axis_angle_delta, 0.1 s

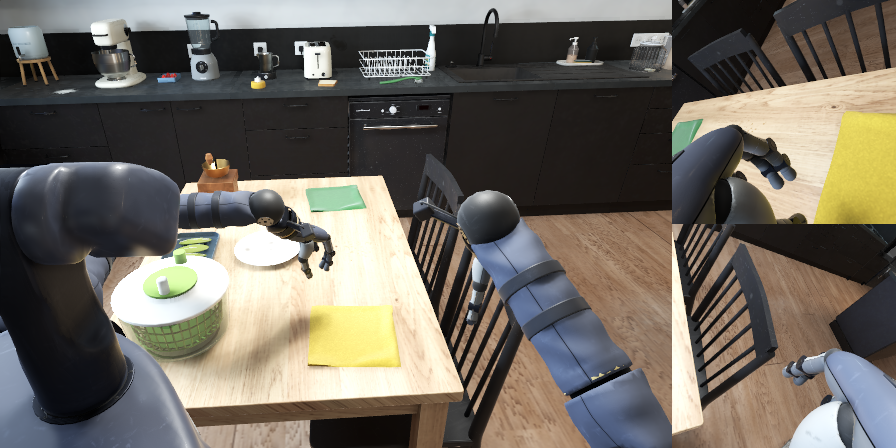R 583 -153 1023, 0 0 -100, 100 0 0, 96, tips 15 -12 123, 24 105 124, 6 106 125, -10 40 66, -21 39 60. L 598 254 889, 2 -3 -100, -100 7 -2, 30, tips 15 -24 124, 24 -69 125, 7 -69 125, -10 -40 66, -21 -39 60. Camera -8 -354 1488, 65 58 -49, 66 -75 -1

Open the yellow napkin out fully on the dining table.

right position: 0.0 0.0 0.0; thumb: 0.0 0.0 0.0; index: 0.0 0.0 0.0; middle: -0.1 0.0 0.0; ring: 0.0 0.0 0.0; little: 0.0 0.0 0.0
left position: 0.4 0.2 -1.9; rotation: 0.73 0.03 0.68 0.7; gripper: 3.0; thumb: 0.0 0.1 -0.1; index: 0.0 0.0 0.0; middle: 0.0 0.0 0.0; ring: 0.0 0.0 0.0; little: 0.0 0.0 -0.1
